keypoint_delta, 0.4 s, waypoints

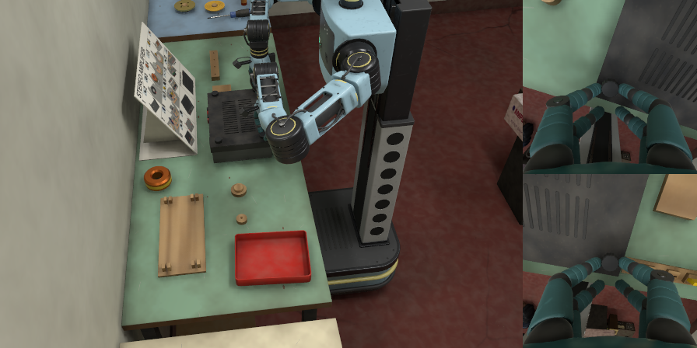R -45 1112 1461, 0 100 0, -32 0 95, 21, tips 19 -18 131, 19 19 131, -19 16 131, -19 -16 131. L -21 1111 1228, 0 100 0, -45 0 89, 20, tips 18 18 131, 19 -18 131, -19 -16 130, -19 16 130. Base. Camera 2030, -3 73 68, 100 4 0

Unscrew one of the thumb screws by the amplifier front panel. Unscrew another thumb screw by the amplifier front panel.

R497500505502501520498501480t500509497i500488495m500489495r500511495 L495500504502499482501499519t500492498i500512496m500508498r500492498 B500500500
